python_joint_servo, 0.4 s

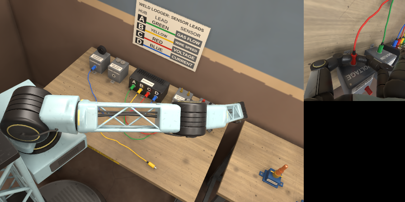R joints 47 86 41 56 -17 66 -127, 794 -264 45, -5 55 -83, -21 81 55, 8, tips 0 -18 158, 30 126 156, 0 13 159, -30 126 155. Torso joints 717. Base. Camera -102 -538 1227, 53 35 -77, 67 -73 13
arm.servo_j([0.821, 1.497, 0.721, 0.973, -0.301, 1.160, -2.211])
arm.gripper.move(0.008)
arm.move_thumb(0.000, -0.018, 0.158)
arm.move_index(0.030, 0.126, 0.156)
arm.move_middle(0.000, 0.013, 0.159)
arm.move_ring(-0.030, 0.126, 0.155)
torso.move(0.717)
base.move(0.000, 0.000, 0.000)

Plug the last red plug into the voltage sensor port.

arm.servo_j([0.839, 1.469, 0.721, 1.002, -0.303, 1.156, -2.212])
arm.gripper.move(0.012)
arm.move_thumb(0.000, -0.021, 0.157)
arm.move_index(0.030, 0.126, 0.155)
arm.move_middle(0.000, 0.014, 0.159)
arm.move_ring(-0.030, 0.126, 0.156)
